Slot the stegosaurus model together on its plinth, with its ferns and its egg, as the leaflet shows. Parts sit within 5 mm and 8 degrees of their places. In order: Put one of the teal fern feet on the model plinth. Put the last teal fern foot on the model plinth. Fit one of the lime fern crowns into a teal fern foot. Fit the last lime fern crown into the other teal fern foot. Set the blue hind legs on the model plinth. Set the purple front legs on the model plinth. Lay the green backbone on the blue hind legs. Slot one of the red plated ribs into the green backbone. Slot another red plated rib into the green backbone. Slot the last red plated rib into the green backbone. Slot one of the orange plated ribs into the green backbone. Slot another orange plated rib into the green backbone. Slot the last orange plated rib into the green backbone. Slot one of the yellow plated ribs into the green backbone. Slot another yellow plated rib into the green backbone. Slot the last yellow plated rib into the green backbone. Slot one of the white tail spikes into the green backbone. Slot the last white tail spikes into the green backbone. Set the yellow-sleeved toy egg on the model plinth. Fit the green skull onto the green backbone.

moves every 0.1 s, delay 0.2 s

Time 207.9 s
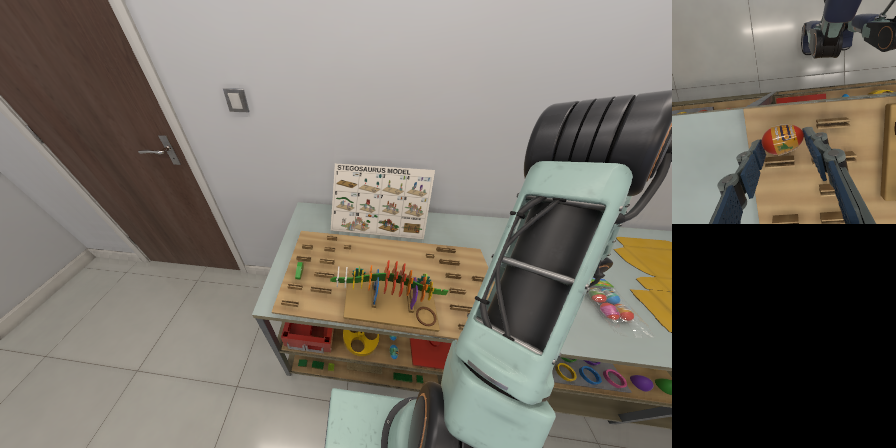C543 R621659320500600500401500490055e565524305

R490494501500481501500
R490494502500482500500
R489495501500482500500
R488495501500481500500
R489496502500481500500
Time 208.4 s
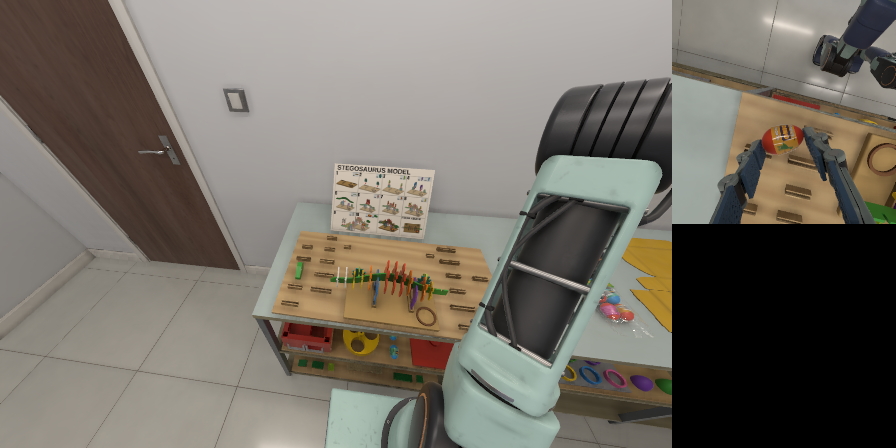C543 R616656321500600500410500456055e563520300

R489496502499482500500
R489496501499482501500
R489495502500481501500
R489496502500482500500
R488496501500482500500
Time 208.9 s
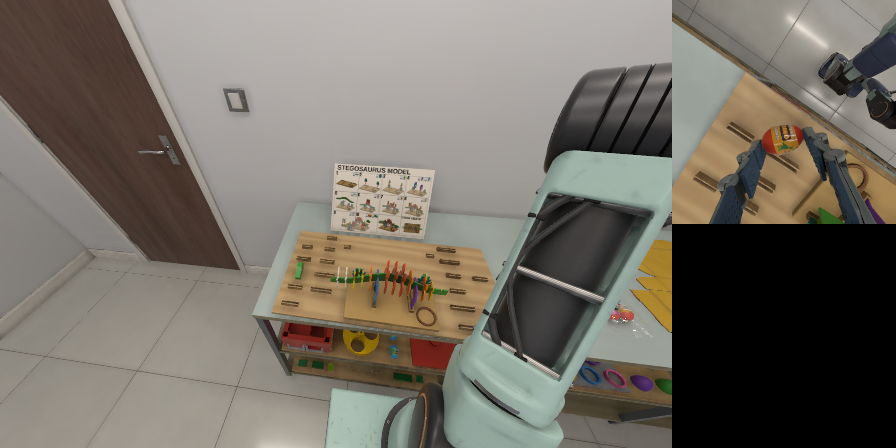C543 R610654322499600500431499427055e560516296

R487496501500481500500
R488497502500482500500
R488497502500482500500
R488497502500481500500
R489497502500482501500
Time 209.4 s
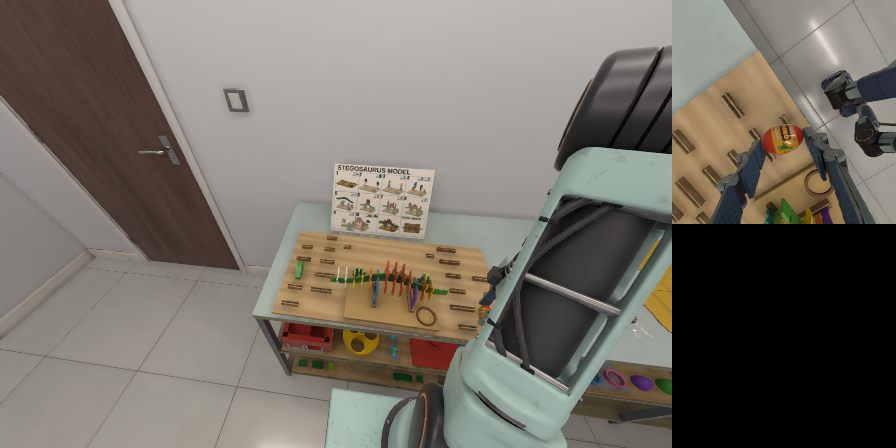C543 R603652322500600500460500408055e558513292

R488498502499482501500
R488498501499482500500
R487498502500481500500
R488498502500481500500
R488498501500482500500
